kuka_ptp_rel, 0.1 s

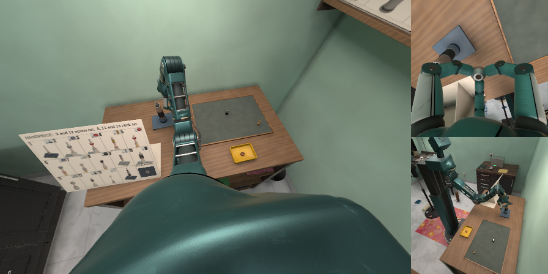R joints 10 47 92 20 -103 160, 613 -54 988, 0 0 -100, -93 -36 0, 22, tips 0 -21 136, 15 9 136, -16 9 136. Torso joints 614. Base. Camera 98 -25 1493, 48 -19 -86, -36 -93 0

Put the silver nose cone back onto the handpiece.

PTP_REL {A1 -1.89, A2 1.82, A3 -3.76, A4 0.01, A5 1.73, A6 -0.68}
GRIP(7.4)
SET_index({index_x -0.2, index_y -1.1, index_z -1.4})
